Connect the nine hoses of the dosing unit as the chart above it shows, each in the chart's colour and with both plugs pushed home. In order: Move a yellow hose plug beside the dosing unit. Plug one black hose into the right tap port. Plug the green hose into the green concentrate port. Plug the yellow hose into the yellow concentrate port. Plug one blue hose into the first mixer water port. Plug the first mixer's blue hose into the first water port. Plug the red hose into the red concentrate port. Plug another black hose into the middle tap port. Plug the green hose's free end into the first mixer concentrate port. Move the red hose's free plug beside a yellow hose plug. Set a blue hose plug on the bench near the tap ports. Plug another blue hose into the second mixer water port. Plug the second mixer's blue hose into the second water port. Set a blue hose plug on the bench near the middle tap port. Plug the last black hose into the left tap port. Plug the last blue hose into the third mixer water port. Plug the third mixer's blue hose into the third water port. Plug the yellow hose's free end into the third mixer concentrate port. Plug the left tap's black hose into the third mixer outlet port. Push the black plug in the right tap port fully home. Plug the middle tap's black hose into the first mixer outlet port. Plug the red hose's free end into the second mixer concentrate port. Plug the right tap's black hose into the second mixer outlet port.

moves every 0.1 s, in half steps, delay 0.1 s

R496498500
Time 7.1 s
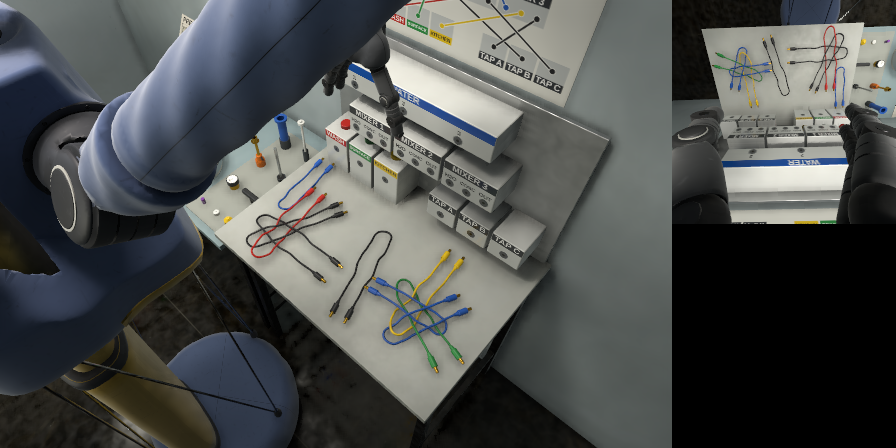C553 R508655438500600500436500577152t500408677i515590678m485590678e520522338

B498502500
B491509500
B482517500
B474525499
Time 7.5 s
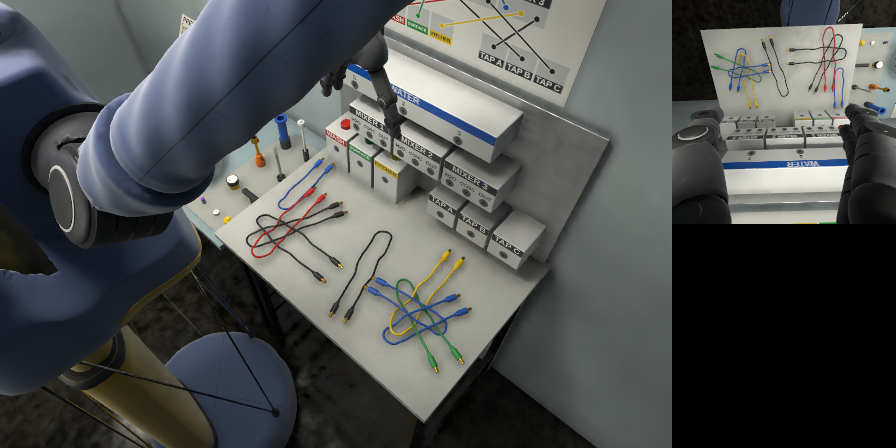C553 R506655438499600500436499577152t500408677i515590678m485590678e518522338

B467532499
B461538499
B456543499
B453546499
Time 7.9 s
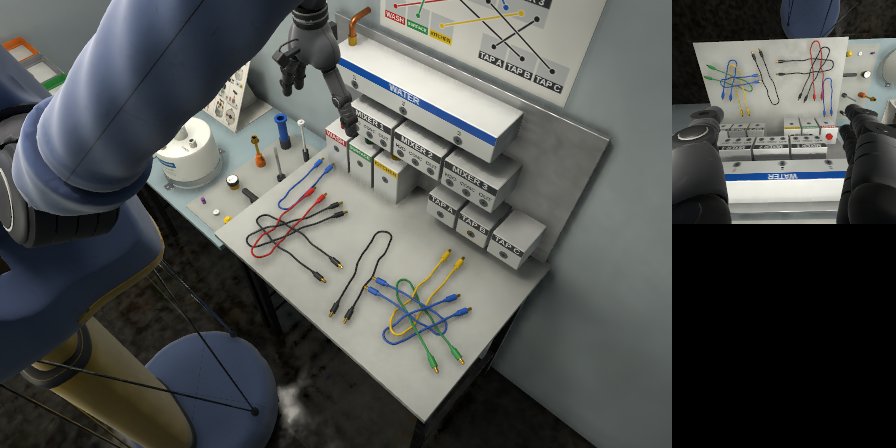C553 R484655440500600500436500577152t500408677i515590678m485590678e499521340

B453546500
B454545500
B457542499
B462537499
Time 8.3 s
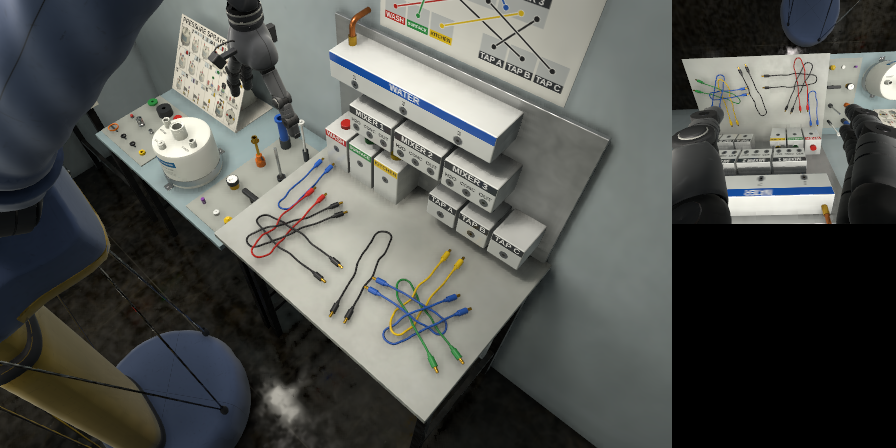C553 R456655442500600500436500577152t500408677i515590678m485590678e471522341

B467532499
B475524499
B483516500
hold
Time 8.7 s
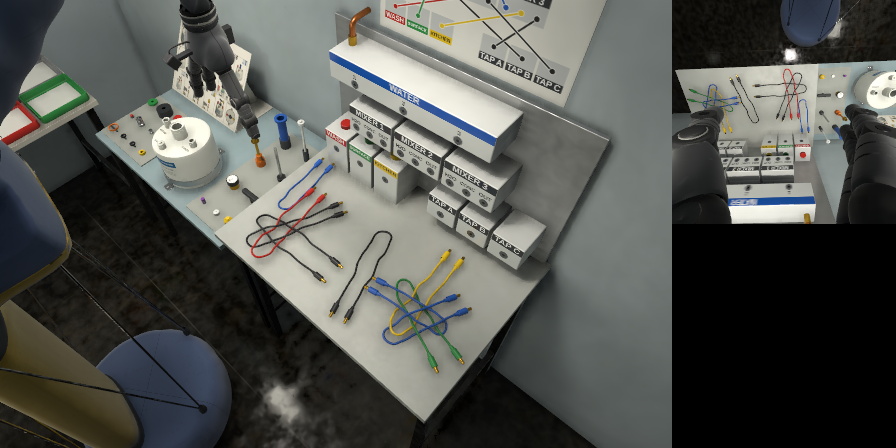C553 R439655443500600500436500577152t500408677i515590678m485590678e452522342

hold
hold
hold
hold
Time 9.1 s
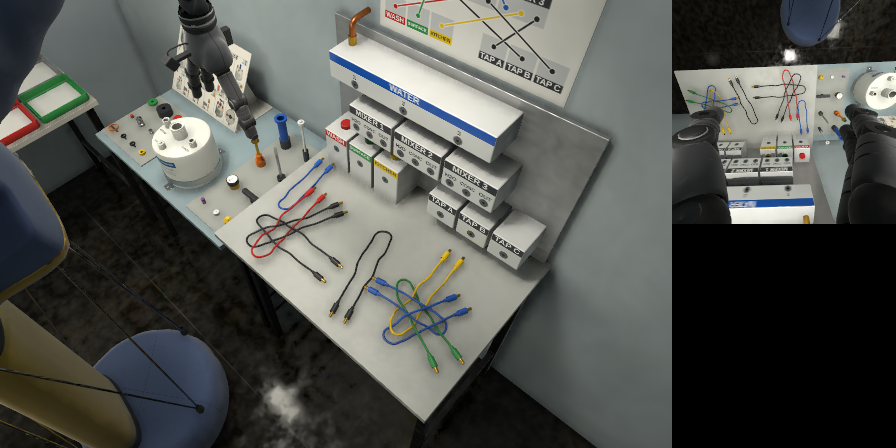C553 R439655443500600500436500577152t500408677i515590678m485590678e449522342

hold
hold
hold
hold
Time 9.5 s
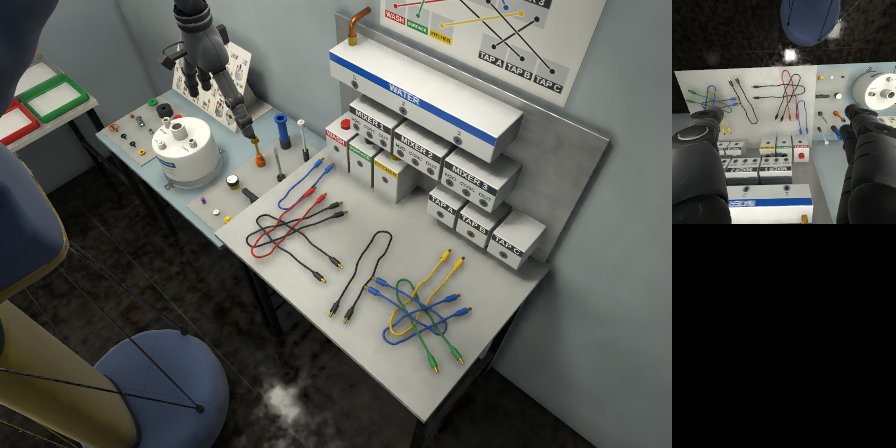C553 R438655443500600500436500577152t500408677i515590678m485590678e449522343

hold
hold
R494492500
R494480500e504488496
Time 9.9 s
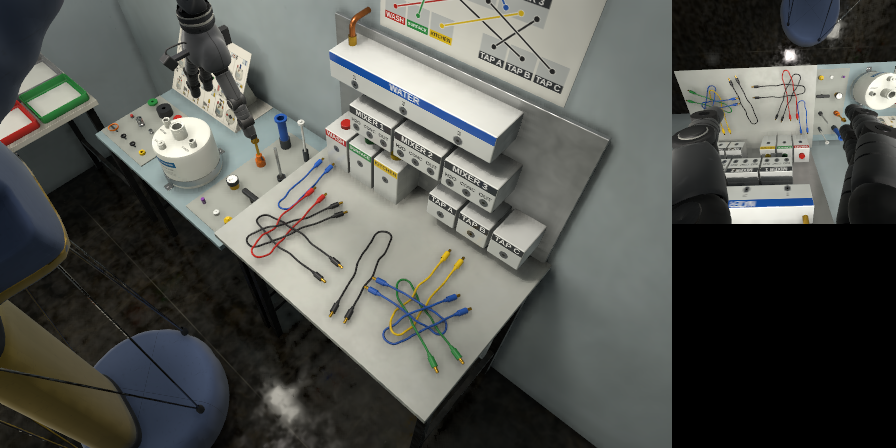C553 R438655443500600500436500577152t500408677i515590678m485590678e449522343

R494464500e506472498
R496454502e506460498
R496456500e504460498
R498462500e504468496
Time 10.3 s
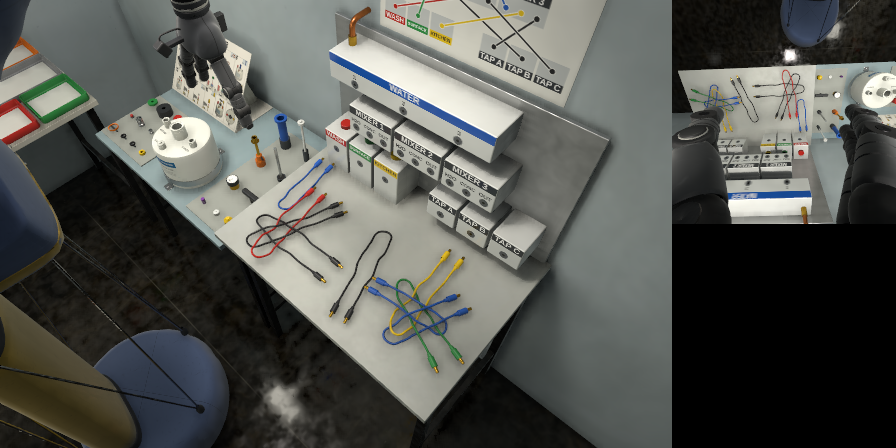C553 R438647443500600500436500577152t500408677i515590678m485590678e449516343

R496476500
hold
hold
hold
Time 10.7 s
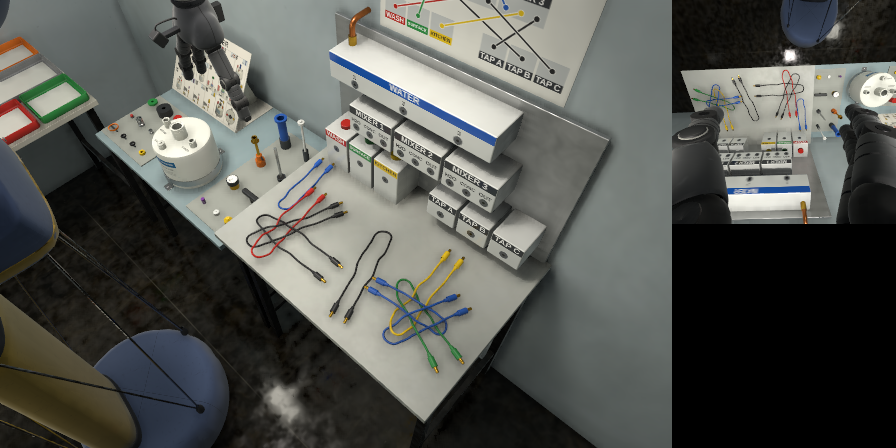C553 R438644443500600500436500577152t500408677i515590678m485590678e449511342

hold
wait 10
R498496500
R502496500
R508496498502502500500
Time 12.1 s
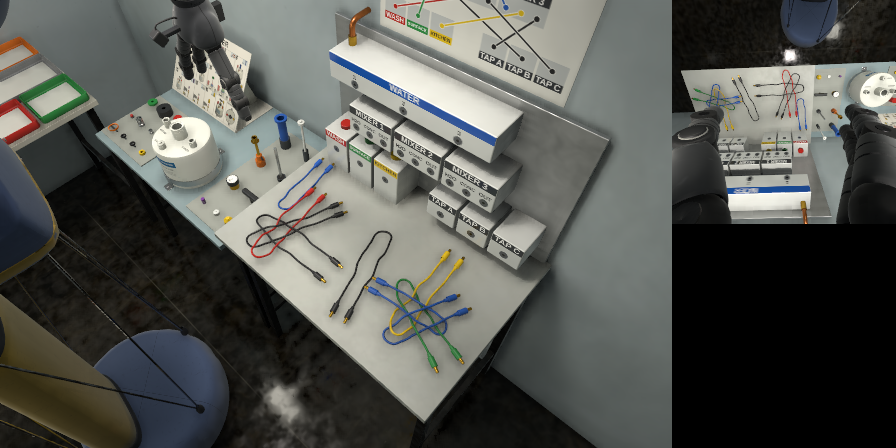C553 R438643443500600500436500577152t500408677i515590678m485590678e449511342

R512494496504502498500e504504478
R518494492504502498500
R522492490506502498500e499504468
R528492489506502498500
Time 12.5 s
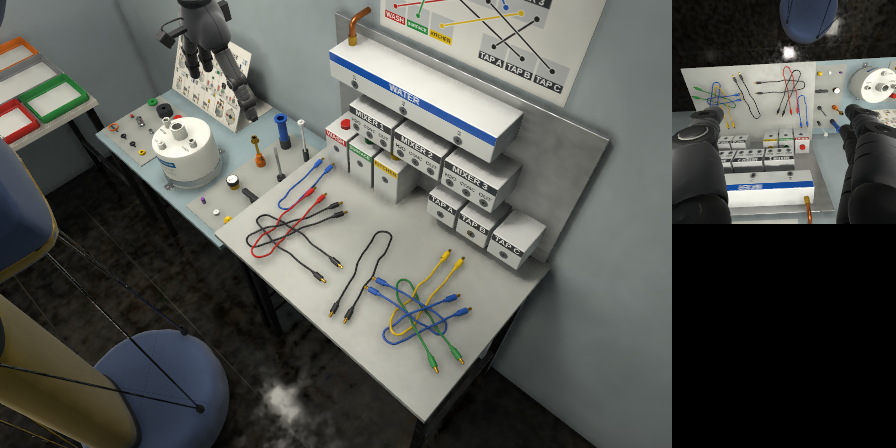C553 R442643441500600503437498578152t500408677i515590678m485590678e449511339

R534490487508502498500e497510456
R538492485508504498500
R544490481510504496500e495514446
R548490477510504496500e491514442
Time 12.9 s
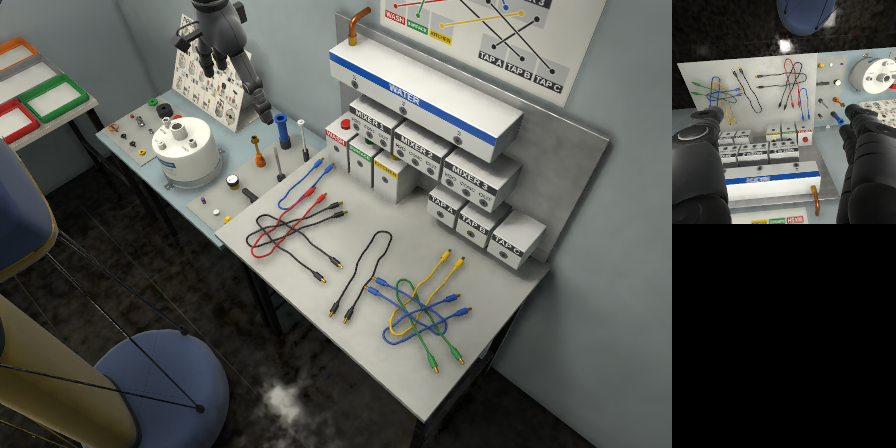C553 R451642439502600508439494579152t500408677i515590678m485590678e448513330

R550490475510504496500
R551492473512506496500e493524434
R555494469512506496500e491524430
R557494465512504494500e491528428
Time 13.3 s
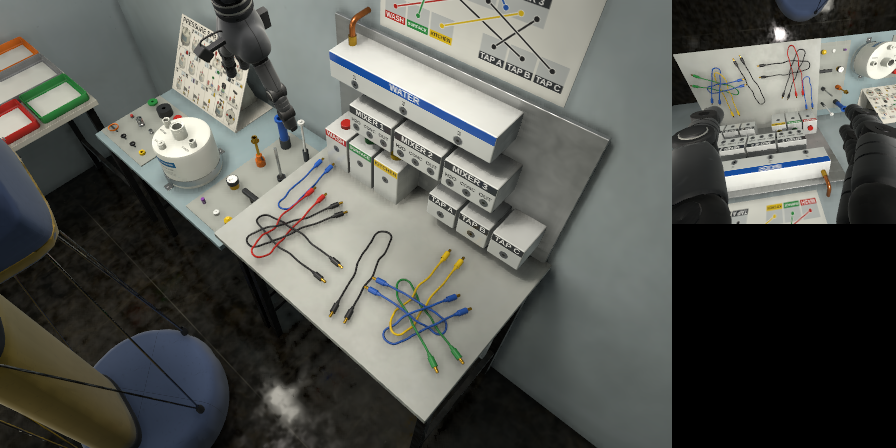C553 R463640433504598517441489580152t500408677i515590678m485590678e446516318

R559496463514504494500e491534426
R561500459514506494500e491540424
R561504457514506494500e491546424
R561506455514506494500e491550424
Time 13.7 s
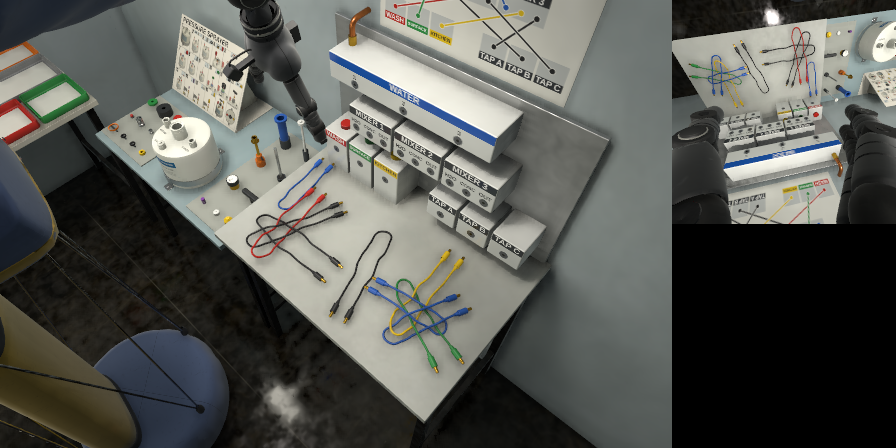C553 R477640425508596527444482581152t500408677i515590678m485590678e444522302

R561510453514506494500e491554424
R559516451514506492500e491560424
R557522453514504492500e491566426
R555528453514504492500e493570430
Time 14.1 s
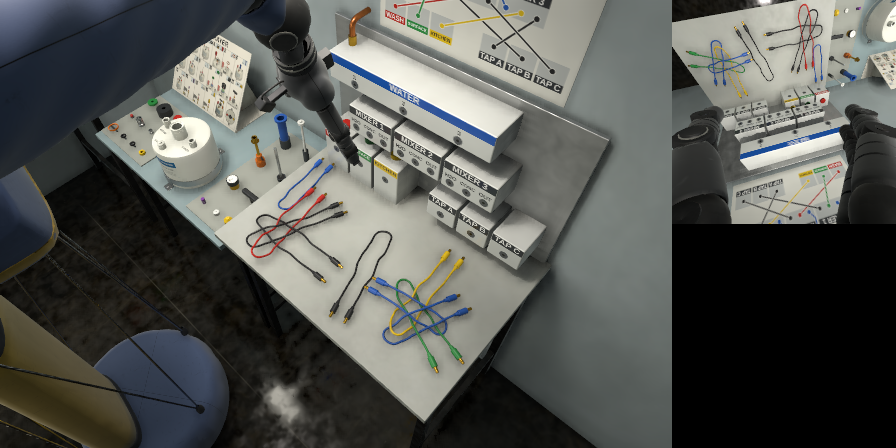C553 R491644415513592537446476580152t500408677i515590678m485590678e441533287

R553534453514506494500e495576432
R549540457514504494500
R547546461512504492500e497586442
R543554463512504492500
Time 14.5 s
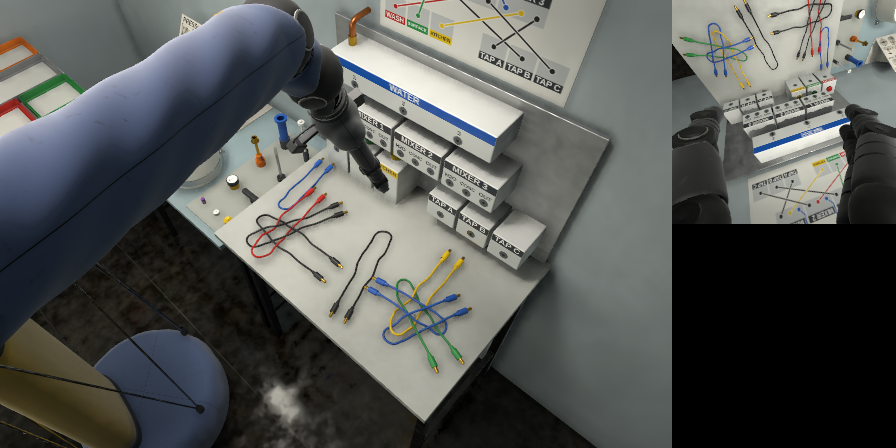C553 R503652405517587546446469579152t500408677i515590678m485590678e440549272

R539556469512502492500
R539562473510502492500
R544566475508504492500e503588468
R550568475506504492500e505594472
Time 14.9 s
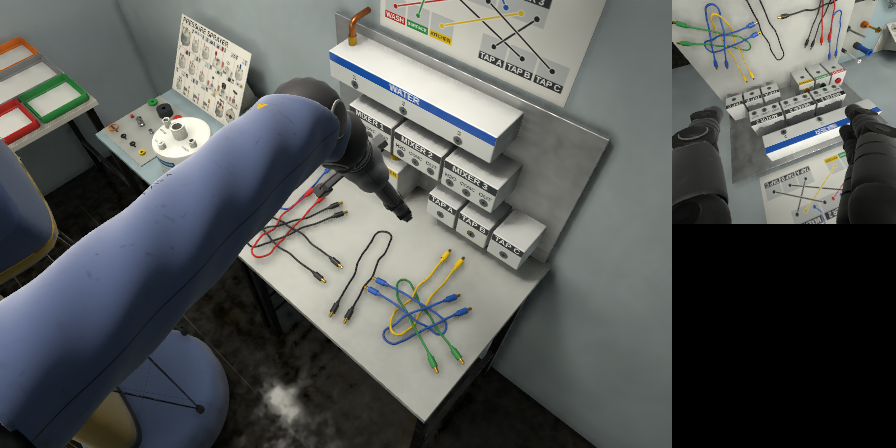C553 R513665399522582553446465577152t500408677i515590678m485590678e440567263

R554572475506504490500e508596478
R558576477504506488500e508592484
R554580481502506488500e512590494
R548584485498504490500e514590498
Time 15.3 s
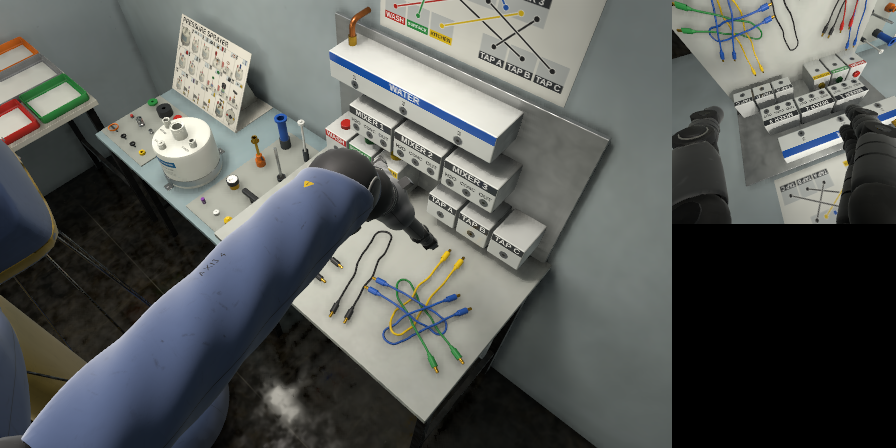C553 R525682394529578555446466577152t500408677i515590678m485590678e442586258

R544582491498502490500
R538588497496502490500
R534586501494502490500
R528586507494500492500
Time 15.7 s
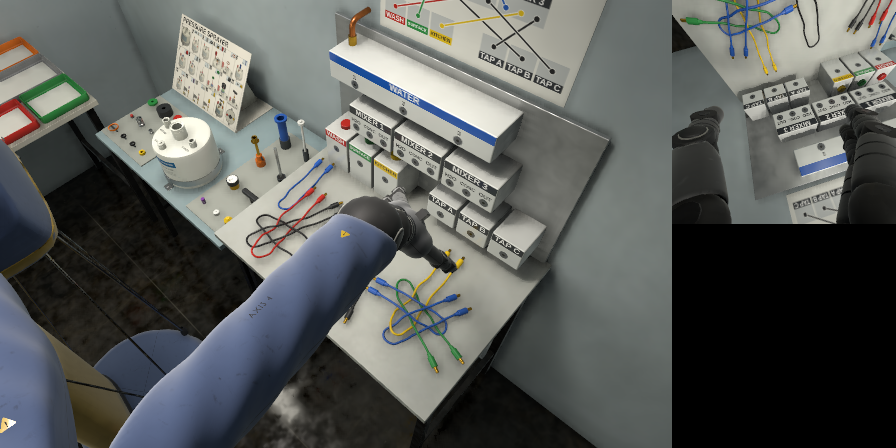C553 R535701392534578553444471578152t500408677i515590678m485590678e445604259

R524584512494498492500e520572524
R518582516492498492500
R518584522490496490500e527564535
R515586530492496492500
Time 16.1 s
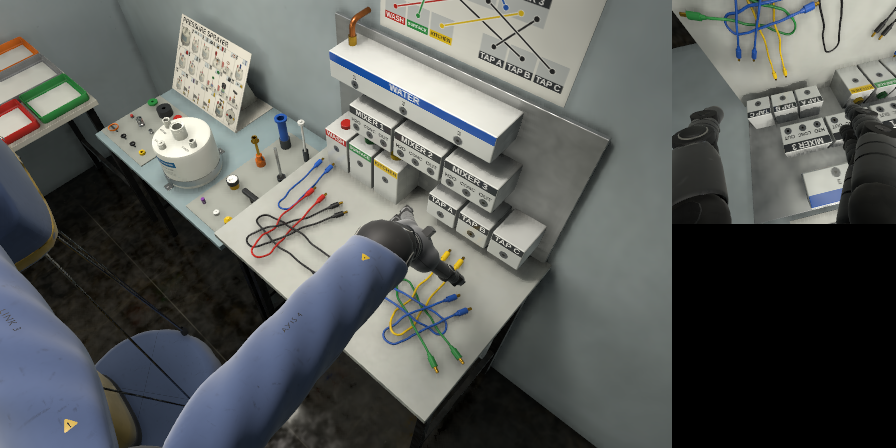C553 R540719395536578550441477578152t500408677i515590678m485590678e449620264

R513568528492496492500e523552534
R505566528490494492500
R505558528490494492500e521544536
R501556528492496494500
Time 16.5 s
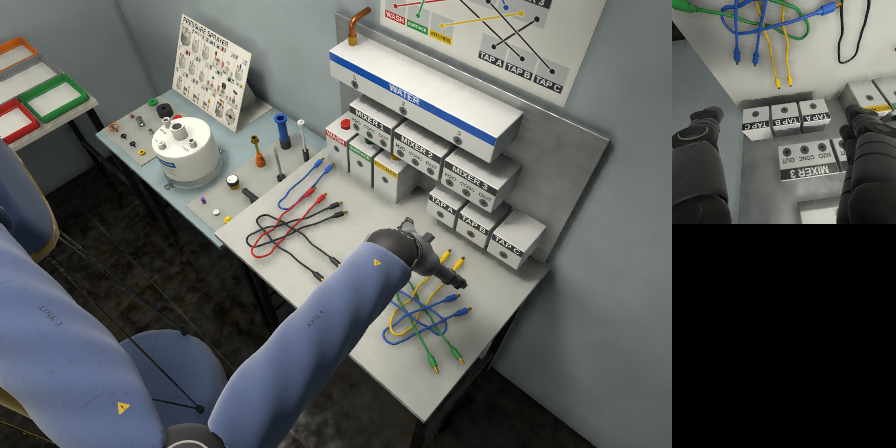C553 R544735401538580547437485576152t500408677i515590678m485590678e454632271

R503548530492496494500e521536536
R501544528492494494500
R503538526492494494500e517528534
R498534524492494494500
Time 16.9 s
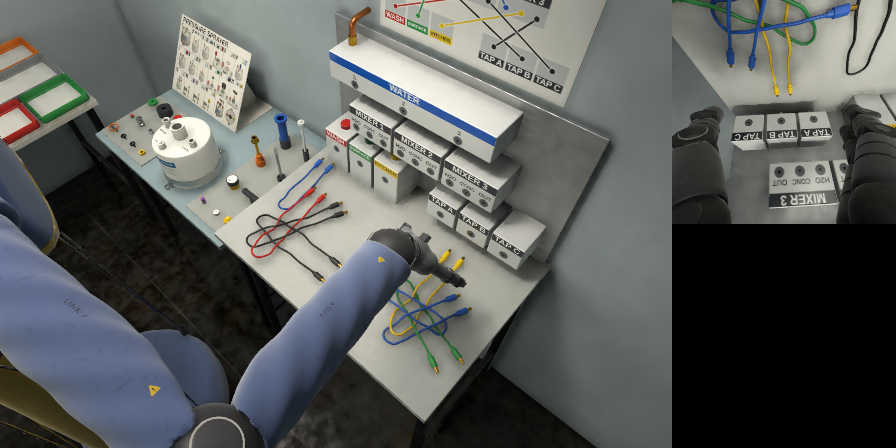C553 R545746407539581544433492574152t500408677i515590678m485590678e458640278

R500526522494496496500e515520528
R498526520494496496500
R498518518496496496500
R496514514496496498500
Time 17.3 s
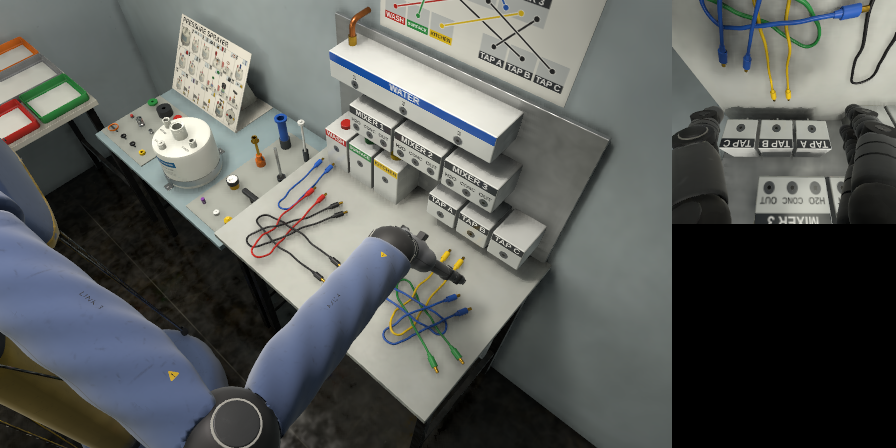C553 R545753412540582542430498572152t500408677i515590678m485590678e461644284

R496510510496498498500e508508516
R498506508
hold
hold
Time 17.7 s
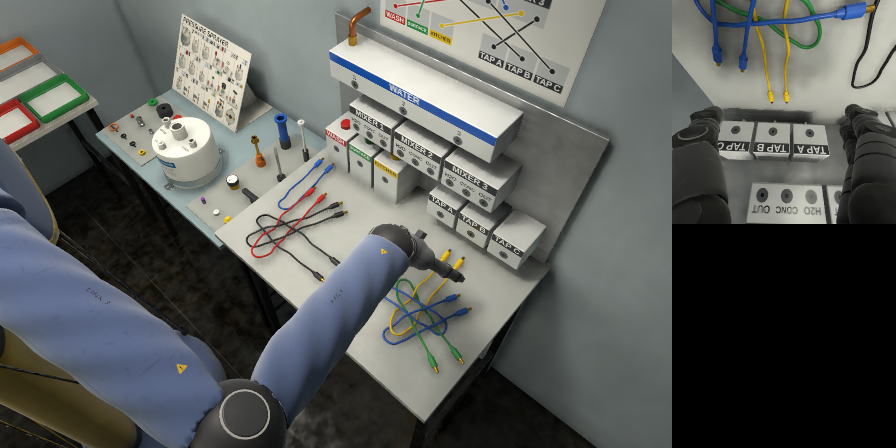C553 R545755414540582541430500571152t500408677i515590678m485590678e462646287

hold
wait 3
R494494500
R494492500
hold
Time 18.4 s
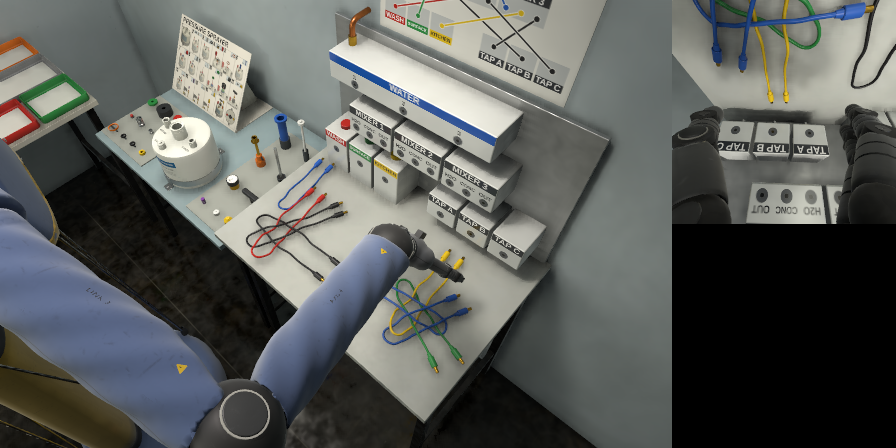C553 R545755414540582541430500571152t500408677i515590678m485590678e462646287

hold
hold
R500502504500498498500t500507500i500494500m500494500
R504508508t500512500i500488500m500488500
R508514512500498500500t500511500i500489500m500489500
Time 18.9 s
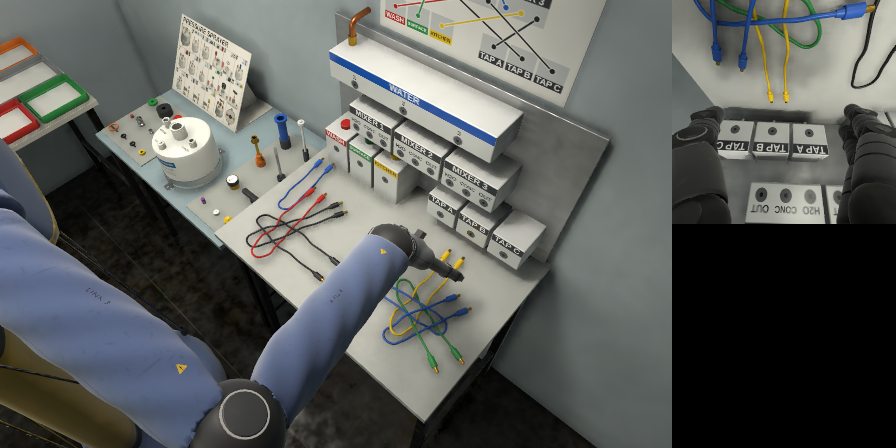C553 R545755414541582541429500570152t500412677i515586679m485586679e462646287

R510516514500496500500t500509499i500490499m500490499
R514522518500496500500t500507500i500489500m500489500
R516528518500496500500t500506500i500489500m500489500
R518530520500496500500t500506500i500488500m500488500
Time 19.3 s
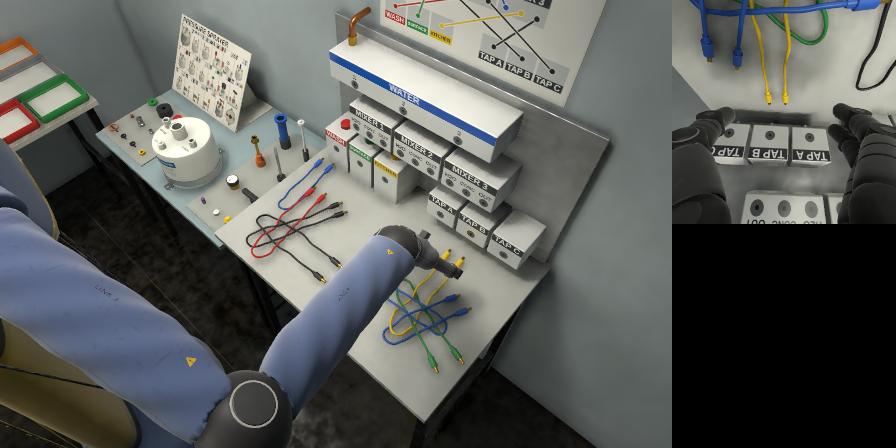C553 R549760417539582542427500569125t500425677i515572678m485572678e463650291

R520530522500496500500t500507500i500489500m500489500
R522528522500496498500t500507500i500489500m500489500
R520528522500496498500t500508500i500488500m500488500
R518528520500496498500t500508500i500488500m500488500
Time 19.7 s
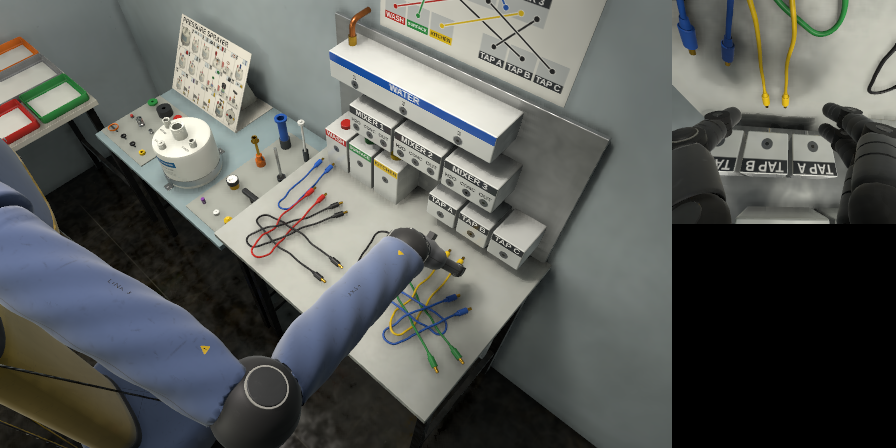C553 R554768422538582543425500566103t500433677i515558678m485558678e465655298

R518528520500496500500t500509500i500488500m500488500
R516524518500496500500t500509500i500488500m500488500
R512520516t500509500i500488500m500488500
R508514510500498498500t500509500i500488500m500488500
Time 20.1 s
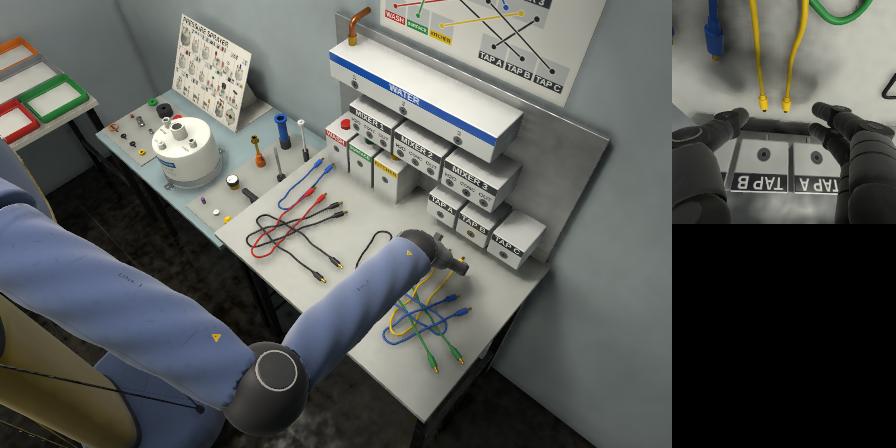C553 R558774426536582545423499564078t500443677i515544678m485544678e467660305

R504508508t500511500i500488500m500488500
R500502504t500511500i500488500m500487500
R498498500t500512500i500488500m500488500
Rt500512500i500494500m500494500
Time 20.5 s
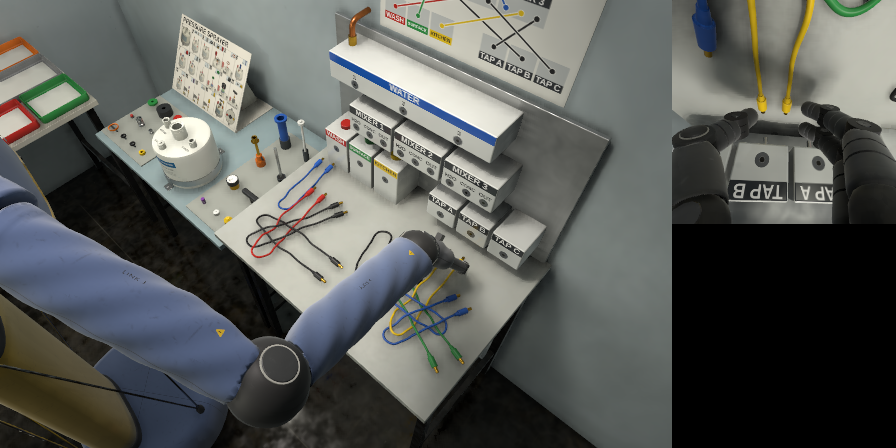C553 R559777427536582545422500563051t500456677i515530678m485529678e467662307

Rt500513500i500495500m500495500
Rt500513500
Rt500502499
Rt500506498i500493498m500494498
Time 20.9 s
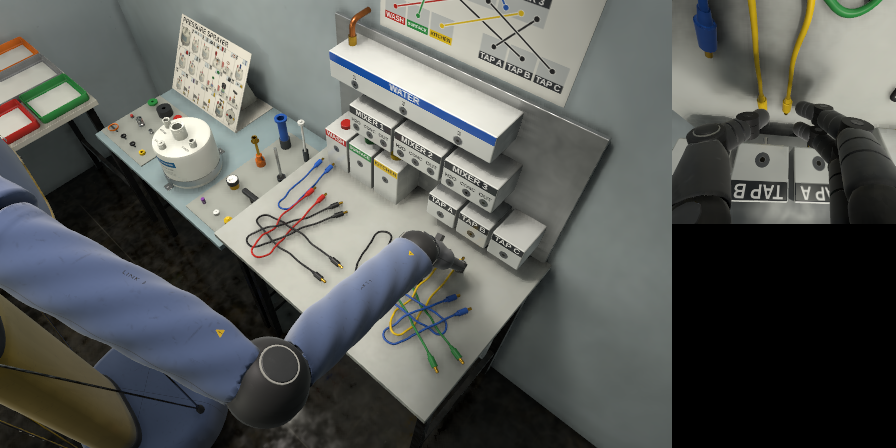C553 R559777427536582545422500563030t500471677i515524678m485523678e467662307

Rt500501500i500499500m500491500
Rm500485494
Rm500485494
Rm500485493
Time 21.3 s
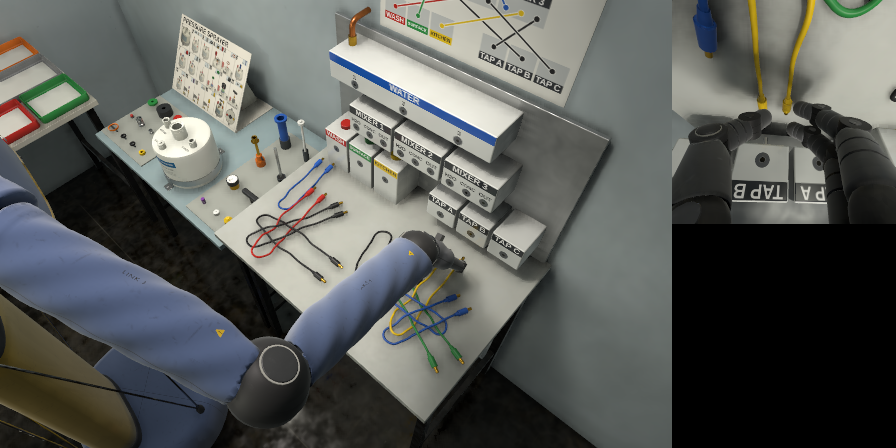C553 R559777427536582545422500563022t500472677i515521678m485512675e467662307

Rm500486493
Rm500486492
Rm500487492
Rm500487491
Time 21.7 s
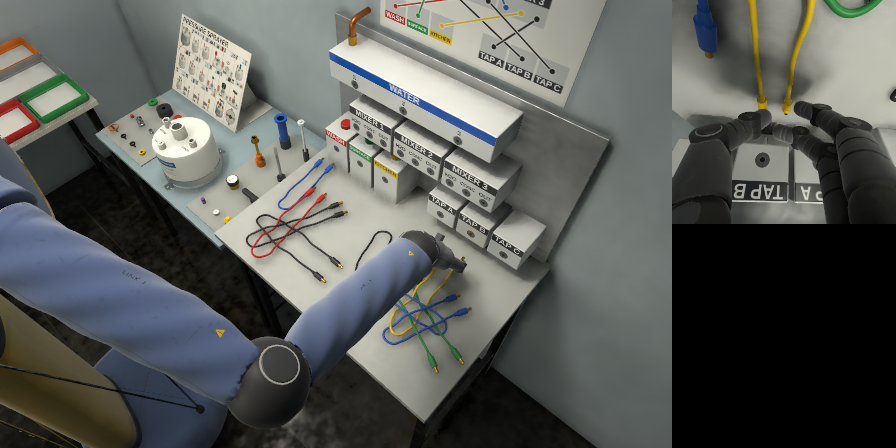C553 R559777427536582545422500563014t500472677i515522678m485494666e467662307

Rm500488491
Rm500489490
Rm500492492
Rm500494493
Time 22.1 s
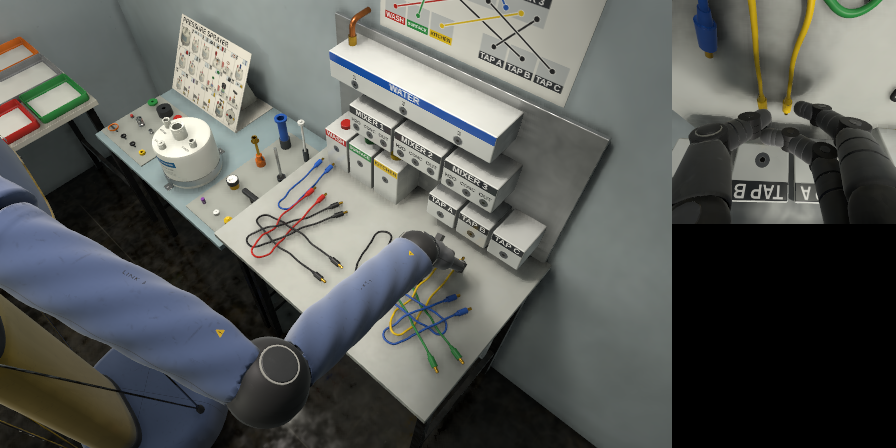C553 R559777427536582545422500563007t500472677i515522678m485481656e467662307

Rm500496494
Rt500487500m500502498
Rt500485500m500496494
Rt500485500m500496494
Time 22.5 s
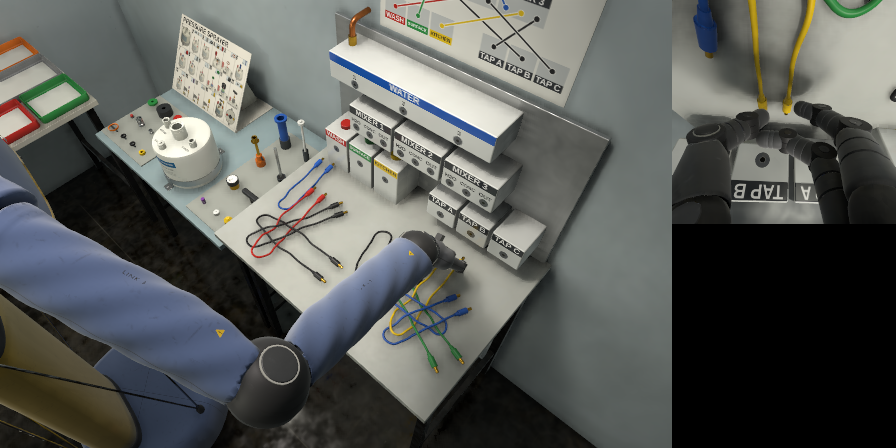C553 R559777427536582545422500563013t500465677i515522678m485479651e467662307

Rt500490499m500496493
Rm500498494
Rm500499495
Rm500499495
